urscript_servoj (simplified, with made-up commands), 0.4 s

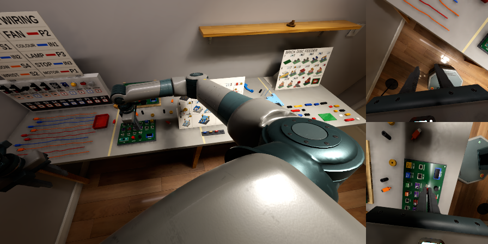R joints 68 18 -83 90 70 -91 6, 604 -32 74, -1 -1 -100, -91 42 0, 4. L joints 98 61 -119 118 -97 69 73, 505 356 126, 0 0 -100, 27 -96 0, 50. Torso joints 780. Base. Head -33 54. Camera 118 -36 695, 49 -32 -81, -55 -84 0
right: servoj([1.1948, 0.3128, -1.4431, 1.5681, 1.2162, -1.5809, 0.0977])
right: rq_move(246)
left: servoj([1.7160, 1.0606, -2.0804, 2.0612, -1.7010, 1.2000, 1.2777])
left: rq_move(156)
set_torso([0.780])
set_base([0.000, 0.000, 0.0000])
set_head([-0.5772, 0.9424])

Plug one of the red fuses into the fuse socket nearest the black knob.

right: servoj([1.1851, 0.3056, -1.4466, 1.5522, 1.2008, -1.5637, 0.0899])
right: rq_move(255)
left: servoj([1.7159, 1.0608, -2.0802, 2.0607, -1.7004, 1.1993, 1.2766])
set_base([0.000, 0.000, 0.0004])
